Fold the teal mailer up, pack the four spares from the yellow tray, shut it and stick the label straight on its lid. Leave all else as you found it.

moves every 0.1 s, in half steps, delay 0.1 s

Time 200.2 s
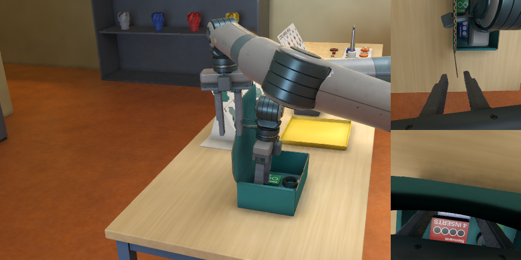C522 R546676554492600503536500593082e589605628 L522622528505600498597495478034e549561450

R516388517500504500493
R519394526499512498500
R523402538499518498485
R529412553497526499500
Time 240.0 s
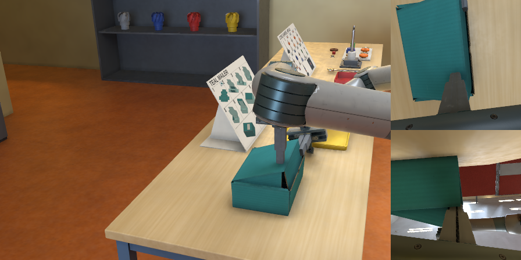C522 R579660575463500407591478464002e670637685 L558652544503599510594500467000e544572454

R507494496499502503509
R507494496
R509494495
R506494499
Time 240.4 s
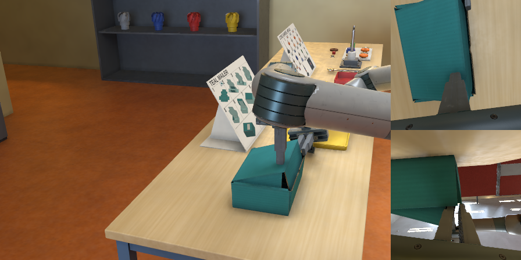C522 R579660575462500407590479463011e672637685 L558652544503599510594500467000e544572454

R510494510
R513492525
R519492544
R526490561
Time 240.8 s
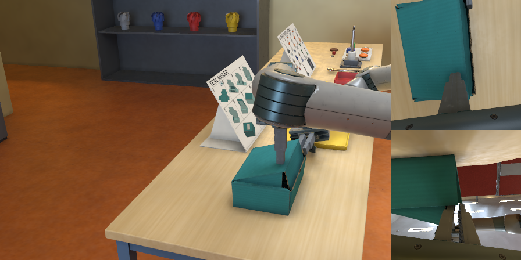C522 R581659576462500407590479463011e674636686 L559652544503599510594500467000e544572454

R529490566500500500500
R528488560 L501506493
R517490541
hold
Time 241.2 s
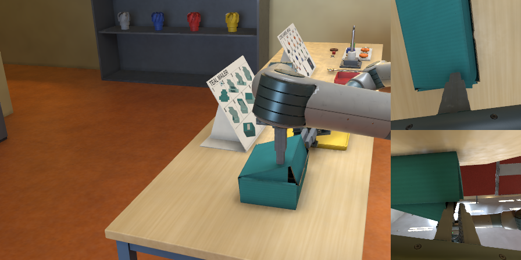C522 R585658586462500407590479463011e682631688 L559652544503599510594500467000e544572454

R502496508
hold
hold
R503500501 L504504503
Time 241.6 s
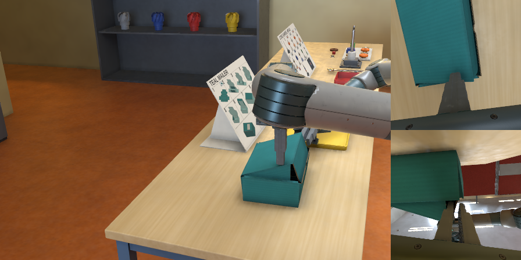C522 R585657588462500407590479463011e682631688 L559652544503599510594500467000e544572454

R501504502 L506504511
R501508502 L510504522e496496530
R500508500 L513504529
R500508500 L515502533
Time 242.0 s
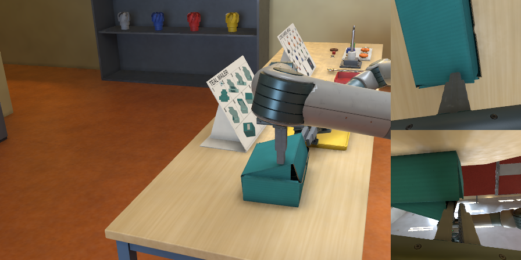C522 R586658589462500407591479463011e683631688 L560653547503600509594500467000e544572458

L513500529
R502502504 L510498522
R503502510 L505498513
R505500518
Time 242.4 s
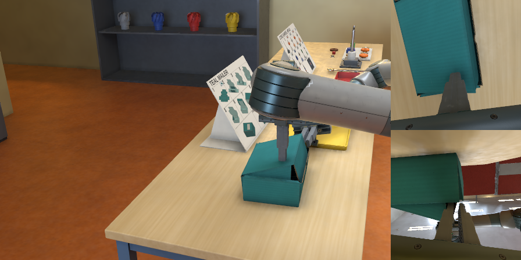C522 R586659589463500407591479463011e683632688 L561653551503600509594500467000e543571463

R509500525
R512500530
R514498534
R514496534
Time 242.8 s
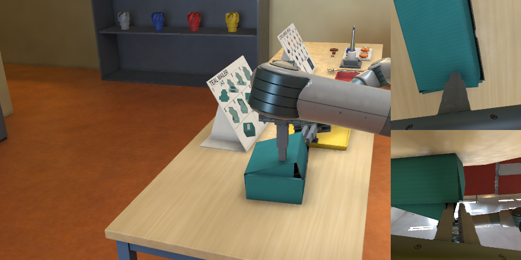C522 R587659594462500407591479463011e686630688 L561653551503599510594500467000e543571463

R513492529e513480507
R510492518
R505494509
hold
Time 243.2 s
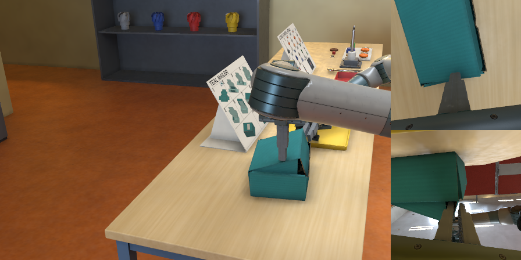C522 R589658598462500407590479463011e688627689 L561653551503599510594500467000e543572463

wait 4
L501500497
hold
L500500496
hold
hold
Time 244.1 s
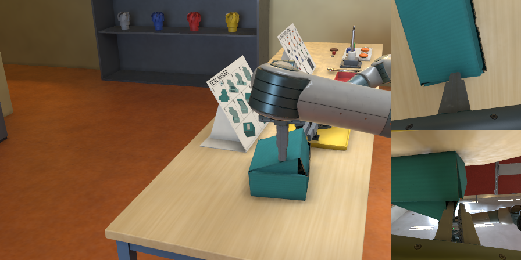C522 R589658598462500407591479463011e688627689 L561653551503599510594500467000e543572462

hold
R501500497 L500486496503506501514
L499476494505512502527
R501502497 L501466490508520502500
R500504496 L504464491511528503520e506492469
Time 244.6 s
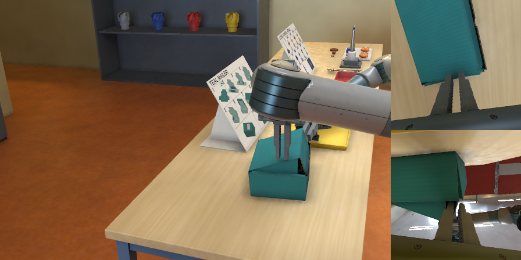C522 R589658598462500407591479463011e688627689 L561651551503599511593501463027e544571460

R503506496 L507470492512532505500
R503506496 L508482493514534504520
R504504498 L508494493514536504500
R503502496 L509500495515536503519
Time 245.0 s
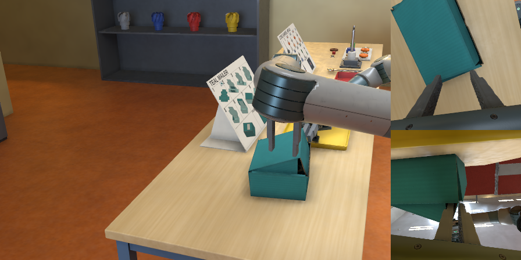C522 R589660598462500407590479463011e688628689 L562647550503598518584507446066e544572454

L508504498516536505500
R501500497 L510508501516534505515
L510516506515534506500
L510526510514534504510
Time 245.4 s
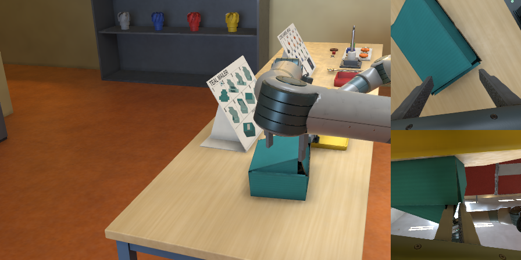C522 R589660598462500407590479463011e688628689 L563648550505596526571515431100e544577449

L510538515512530505500e492536498
L510544518512526505500
L510542518509520504500
L507538517506514503500
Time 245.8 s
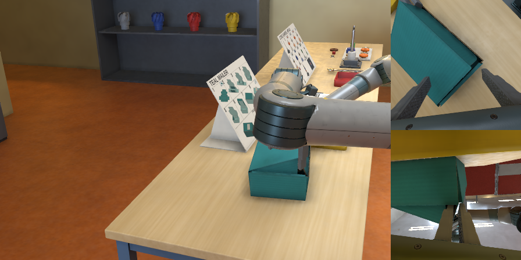C522 R589660598462500407590479463011e688628689 L565654553508595531556522420110e543583449

L505528513
L504520507
L504510503
hold
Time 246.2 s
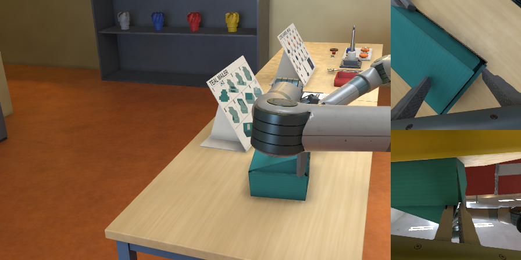C522 R589660598462500407590479463011e688628689 L565659555508594533553524418110e542586451

hold
hold
L501500497504500500500
L502502499508500498500
L502504499510500497500
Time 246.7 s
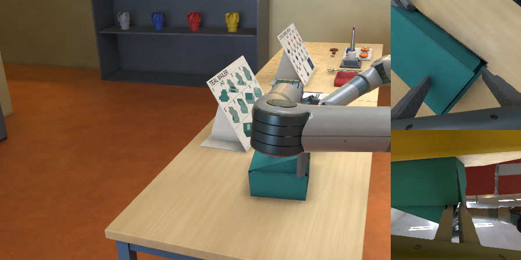C522 R589660598462500407590479463011e688628689 L565660555508594533553524418110e542587451

L502506499510500497500
hold
R502498499
R504498503
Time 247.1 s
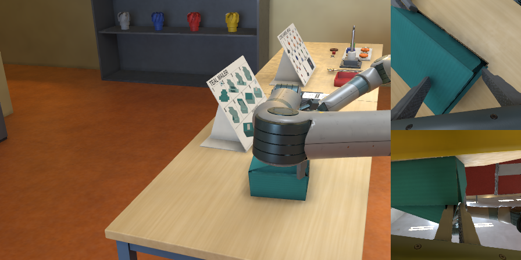C522 R589660598462500407590479463011e688628689 L565660555510592538553528420110e542589447

R505498509
R508498514
R510496519
R512498523
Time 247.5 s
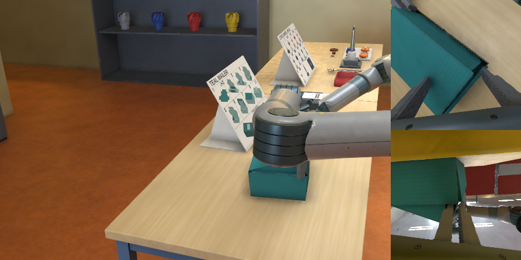C522 R590660600462500407591479463011e689627689 L565661556510592538553527420110e542589447

R513498525
R513498525
R513498525
hold
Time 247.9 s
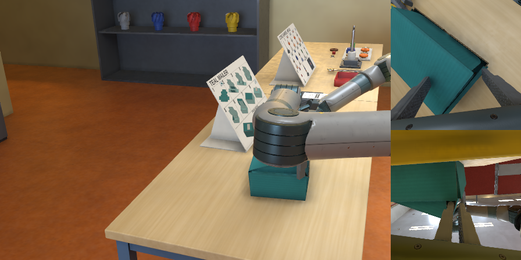C522 R592660605462500407590479463011e692625690 L565661556510592538553527420110e542589447

hold
R503498501
hold
hold
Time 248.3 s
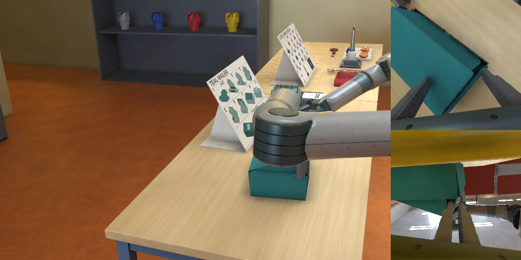C522 R593660606462500407590479463011e693625690 L565661556510592538553527420110e542589447

L501496497498500501500
L500492496495500503500
L500494496488500504500
R501498497 L503498496485500506500
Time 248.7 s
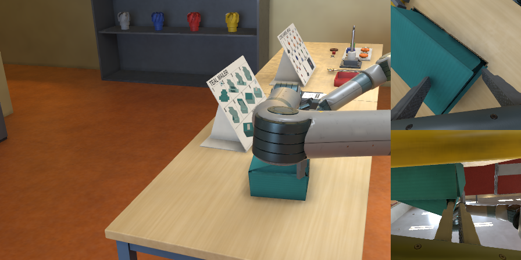C522 R593660606462500407590479463011e693625690 L565660555509593535553525419110e542588449

L502504495479500507500
L502508495474500507500
L503508494473500508500e496466568
L505510493472500506500
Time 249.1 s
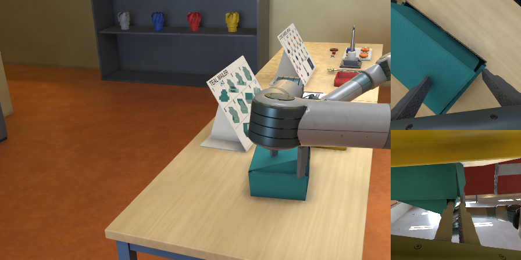C522 R593660606462500407590479463011e693625690 L565661555505597522552516416110e541583458

L503510494473500505500
L502510495476500506500
R501498497 L502512495478500505500
L502510495481500506500
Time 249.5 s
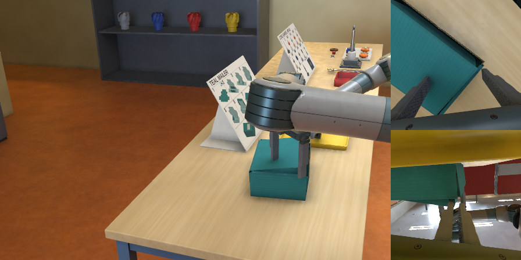C522 R593660606462500407590479463011e693625690 L566662554502600509552507415110e541580467

L503508496484500504500
L501506497488500502500
L501504497492500502500
hold
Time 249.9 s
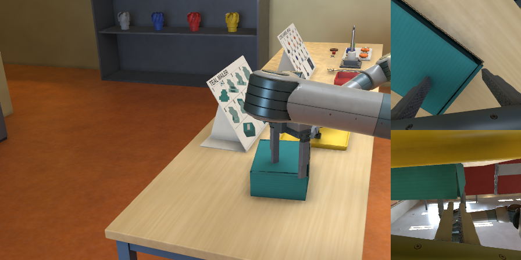C522 R593660606462500407590479463011e693625690 L566664554500600499552499414110e541578475

hold
hold
R501496497 L501498497
R501488497e496490500 L501492497e499488507
R501478497e496478500 L501480497e499478507
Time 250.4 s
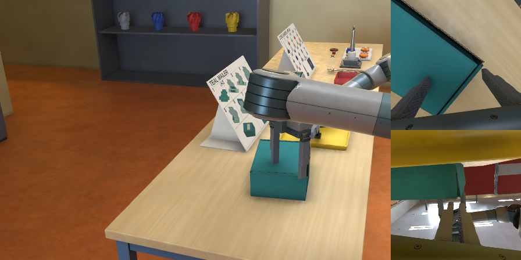C522 R593660606462500407590479463011e693625690 L566664554499600499551499414110e541578476

R502464499e496464500 L502464499e499464507
R504454498e496456500 L504454498e500458504
R501442497e498450501 L501442497e500450504
R501432497e498444501 L501432497e501442502
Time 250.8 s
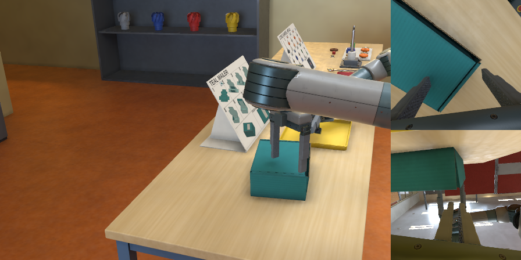C522 R593652606462500407590479463011e693617690 L566657554499600498551499414110e541570476

R501432497e498444501 L501432497500500500500e501442502
R501442497e497448499 L501442497e500448504
R501444497e496448500 L501446497e500450504
R501448497e496450500 L501448497e500450504
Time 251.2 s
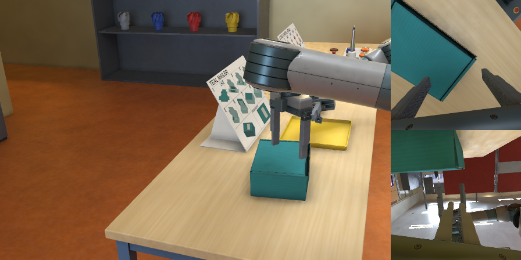C522 R593642606462500407590479463011e693607690 L566646554499600498552499414110e542559476

R501446497e496450500 L502446499500500500500e499450503
R503448496e496452500 L504448498e499452503
R501450497e496454500 L502450499e499454503
R502452499e496456500 L501452497e499456503
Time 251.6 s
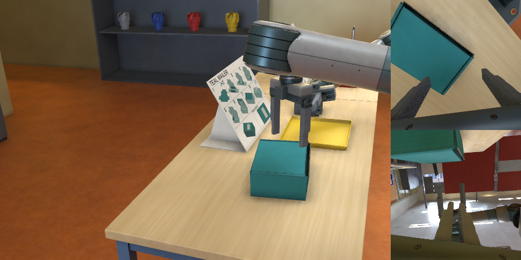C522 R593633606462500407591479463011e693598690 L566637554499600498552499414110e542550476

R501452497e496456500 L501454497e499456503
R501450497e497454499 L501450497e498454501
R501446497e497452499 L501448497e498452501
R501444497e497448499 L501444497e498448501
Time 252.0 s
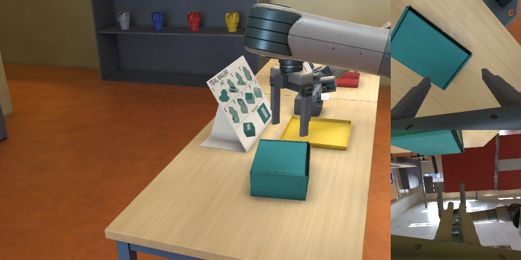C522 R592624606462500407590479463011e693590690 L566629554499600498551499414110e542542476

R503442496e496446500 L503442496e499446503
R503444496e496446500 L503444496e499446503
R501442497e496446500 L501442497e499446503
R501442497e496446500 L501444497e499448503
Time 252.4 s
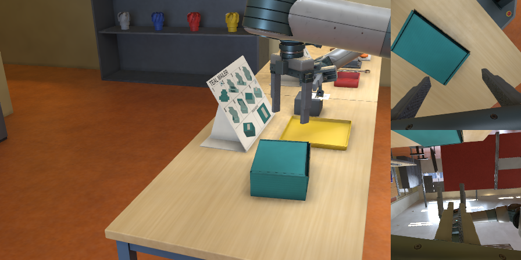C522 R593615606462500407590479463011e693580690 L566619554499600498552499414110e542532476

R501444497e496448500 L501446497e499450503
R501452497e495452498 L501454497e499454503
R501462497e493460499 L501464497e497462504
R503476496 L501476497
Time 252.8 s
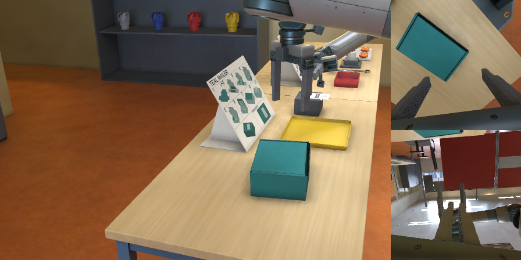C522 R592607606462500407590479463011e693573690 L566611554499600498551499414110e542525476

hold
L503494496
R502496499
hold
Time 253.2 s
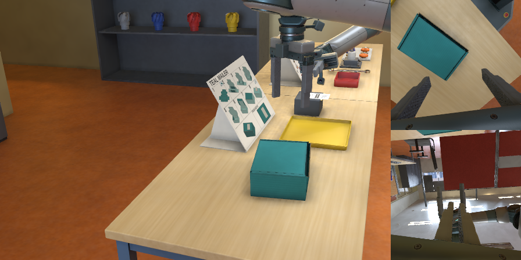C522 R593605606462500407590479463011e693570690 L566609554499600498551499414110e541522476

hold
hold
R510502510496504497500 L500500500500492500496
R520506525493510495505 L500504504500484500487
R536514546485518490500 L499510510500472500500
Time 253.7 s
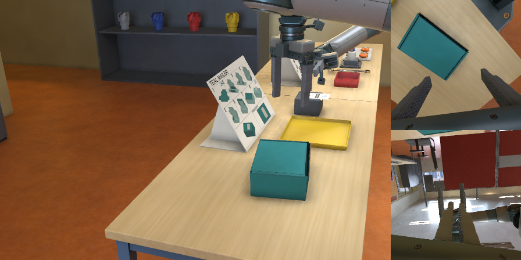C522 R593605608461499408590477462011e693570690 L566609554499600498554499416097e541522476

R547520561480522488500 L500512516501462502492
R551522573476526486500 L496514518501456502500
R548522576475528486500 L496516518501454502492
R546522577475528486500 L493516517502454499500e499506519
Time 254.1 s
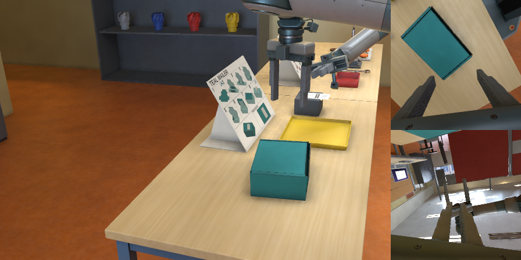C522 R602609621447491416581464453016e706566689 L565612558499600498573499432081e541524480

R548524576475528486500 L495514516502454499492
R551524577475528484500 L495514516503454501500
R553526578475528484504 L495518516501454502492
R553522581475528484500 L496518518501456502500
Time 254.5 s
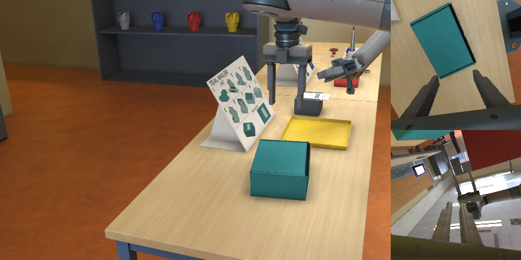C522 R610614634432485428568450447016e714562688 L564615561500600499589499455065e541525483

R553520581475528486503 L494516519500456500492
R551522582475528486500 L495516521503456501500
R553528581475528486500 L494516519503454501491
R553532581475528484500 L496516518503454501500e502506521
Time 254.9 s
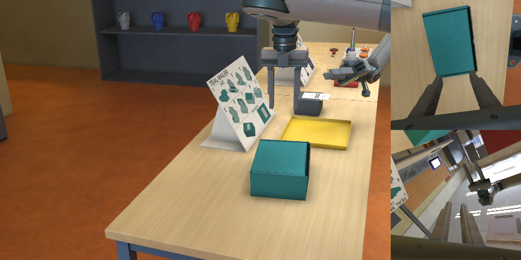C522 R619619649420481443554436445019e718558687 L563619565500600499598500481048e541527487

R551534582475528484500 L496514518500454500492
R549534583475528484505 L496514518500454500500
R546534582475528486503 L496516518501454502495
R547534579475528486500 L493516517501454502500
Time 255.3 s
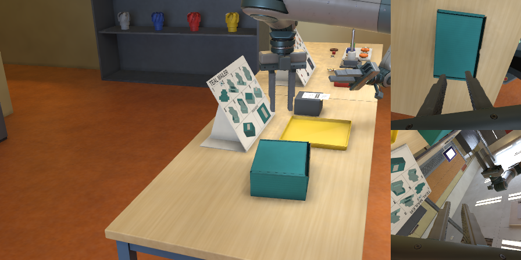C522 R628625664410483460538423449022e720558687 L562622569500600499600500509035e542528490

R546536577475528486500 L493516520503456501496
R547538575474528485500 L491516521502456499500
R547540575475528484500 L492518518500456500495
R547542575475528484500 L493518517500454500500e505508527
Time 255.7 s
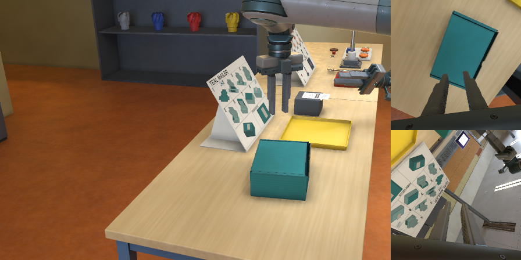C522 R636632678403486478523413456022e721559686 L560625572500600499594500535026e542531494

R549542574475530484505 L498518517501454502495
R548542576475530484500 L497516520501454502500
R549538574476530486500 L497516520501454502495
R549538574476528486500 L496518518500454500500
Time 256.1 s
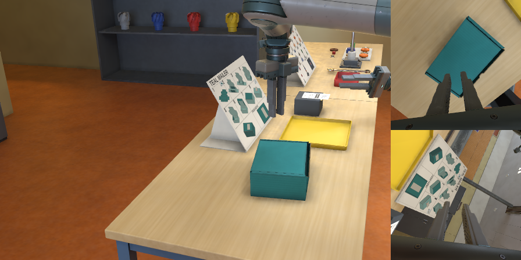C522 R644639691400494496507406467027e723560686 L560628576500600499580501560016e543532498

R549542574475528484500 L496520518500454500495
R543544572475528484500 L498518517502456499500
R538548570475530484500 L498516517503456501497
R527548567475530486503 L498516517501456502500
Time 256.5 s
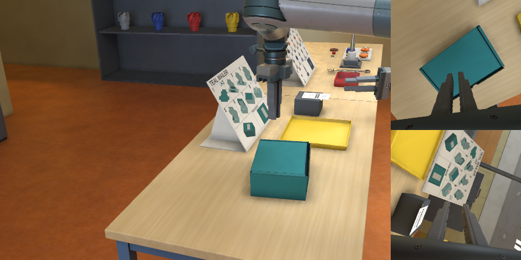C522 R652647704401504513494402482027e723560685 L559632580500600500561500579006e543535501

R521550568475530484500 L496516518500454500493e506510528
R511554567475528484500 L494518519500454500500
R506556565475528484496 L494516519500456500500
R502550554479524486500 L497516515501462502500
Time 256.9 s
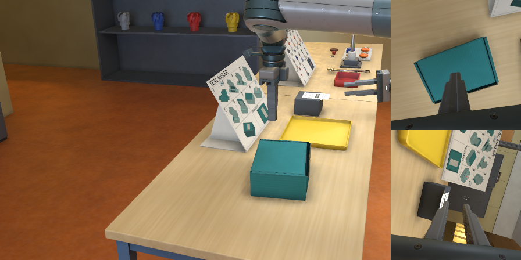C522 R654657716405516528483401499026e723562685 L558635583500600499537501593000e544536505

R500538541485520490500 L495508512501470502500
R501520522492512493500 L498504505
R499508507
hold
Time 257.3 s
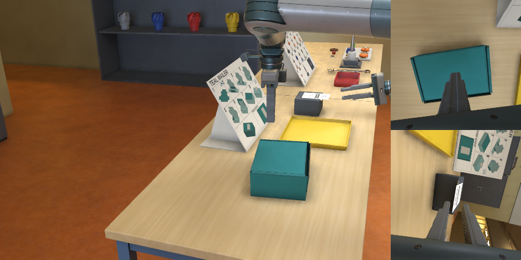C522 R654662722409522534479402508026e722564685 L557637585500600499524501597000e545537507

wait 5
R501496497
hold
hold
R494498501501500502500
R486502503501500506503e487520500
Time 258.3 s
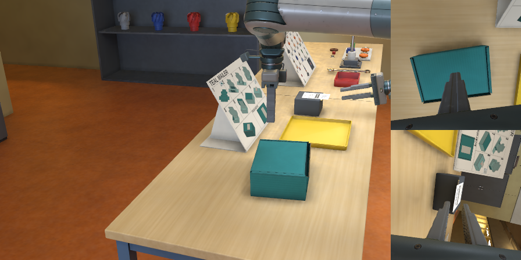C522 R654662722409522535479403508026e722563685 L557637585500600499524501597000e545537507

R475506509503500510500
R467510511504502512495
R464508513506502511500
R465508510503502510500
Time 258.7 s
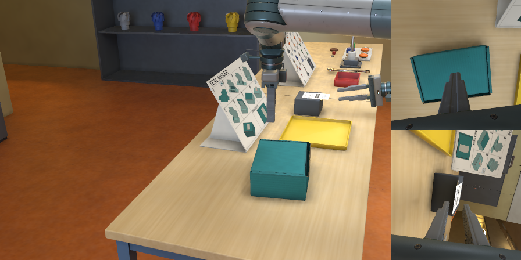C522 R650664724408517535484401506024e719570685 L557637585500600499524501597000e545538507

R469506510504500507500
R473506508504500507500
R474504507
R475502504
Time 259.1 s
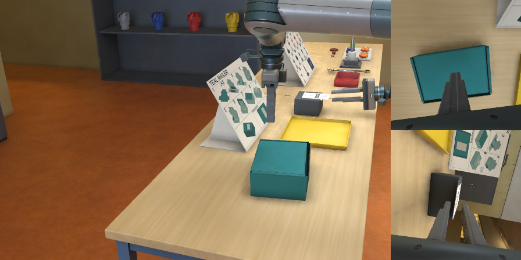C522 R644666726407512536489401504024e716575684 L557637585500600499524501597000e545537507

R481496506501502502503
R486496503
R491496500501500502495
R497496499500500500483
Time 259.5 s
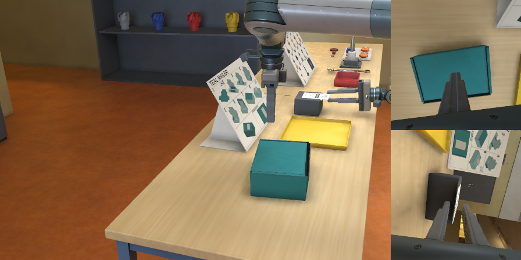C522 R640666727407511536490401504027e715576684 L557637585500600499524501597000e545537507

R499496498
R502494499500500500490
R501492497
R501488497
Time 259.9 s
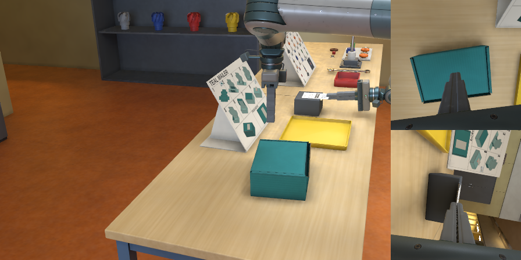C522 R640666728407510536490401504000e716576684 L557637585500600499524501597000e545537507

hold
R503496496
hold
hold
hold
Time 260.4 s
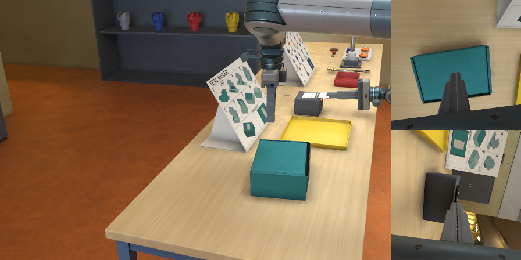C522 R640665727407510536491400503000e716576684 L557637585500600499524501597000e545538507

R501492497
R501486497
R503474496
R503464494499500498500
R506452490498500496500
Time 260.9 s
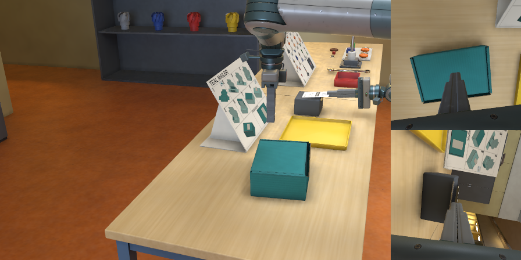C522 R640662727407511536490401504000e717572685 L557637585500600499524501597000e545538507

R508446485498498496500
R507438480500498496500
R506434478499498494500
R507442480
